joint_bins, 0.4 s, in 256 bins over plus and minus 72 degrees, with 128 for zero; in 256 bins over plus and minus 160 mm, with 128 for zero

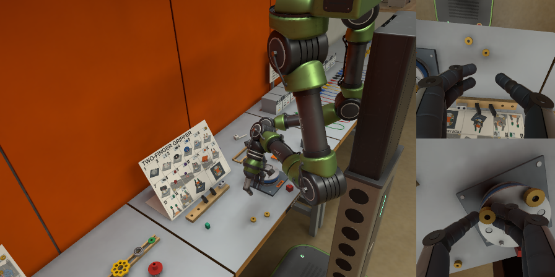R joints -26 -9 86 36 -53 118, 374 -18 874, 0 0 -100, -30 -95 0, 15, tips 0 -16 145, 12 16 146, -12 16 146. L joints -30 -30 122 -36 -110 -67, 241 199 991, 0 0 -100, 0 100 0, 27, tips 0 23 145, 12 -21 146, -12 -22 147. Torso joints 844. Base. Camera -293 983 1883, 57 -60 -56, -76 -64 -10

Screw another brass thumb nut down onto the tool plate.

132 132 126 136 103 97 35 128 121 131 128 133 129 128 133 130 128 128 128 128 128 128 55 128 128 128 128 128 128 128 128 128 128 128 128 128
